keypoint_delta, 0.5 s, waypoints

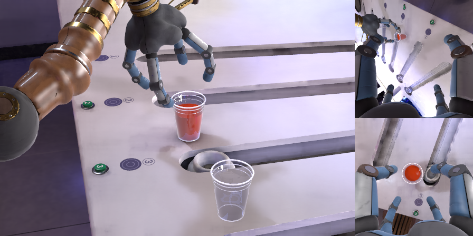R -16 557 1119, 30 94 17, -22 24 -95, 122, tips 0 -70 179, 71 0 179, 0 71 179, -71 0 179. L -195 374 1470, 38 79 -49, -90 43 0, 195, tips 0 110 179, 110 0 179, 0 -110 179, -110 0 179. Camera 719, -1 51 86, 100 2 0

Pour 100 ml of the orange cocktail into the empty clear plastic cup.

R522555512498501489503497515t500507500i491500500m500491500r508500500 L500500500500500500500500500
